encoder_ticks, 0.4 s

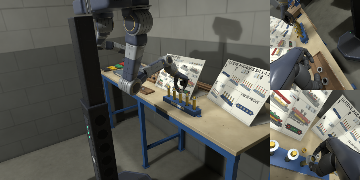R joints 73 -13 -92 97 -31 -64 30, 442 -71 125, 0 0 -100, 98 -17 0, 11, tips 15 29 124, 16 65 125, 7 45 63, -10 42 56, -22 42 51. L joints 77 61 -105 63 107 -74 -110, 383 372 101, 0 0 -100, 0 100 0, 19, tips 17 -23 107, 17 -71 108, 6 -43 74, -10 -40 66, -21 -39 59. Torso joints 809. Base. Camera -357 -979 595, 43 83 -35, 87 -48 -8
2880,1898,1006,3148,1696,1323,2391,11,15,29,124,16,65,125,7,45,63,-10,42,56,-22,42,51,2924,2744,856,2761,3269,1211,800,19,17,-23,107,17,-71,108,6,-43,74,-10,-40,66,-21,-39,59,809,0,0,2048

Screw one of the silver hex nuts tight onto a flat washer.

2881,1898,1005,3146,1696,1323,2390,22,15,19,124,15,74,125,7,44,68,-10,42,59,-22,40,55,2925,2744,856,2762,3269,1211,800,19,17,-23,107,16,-71,107,6,-43,73,-10,-40,65,-21,-39,59,809,0,0,2048
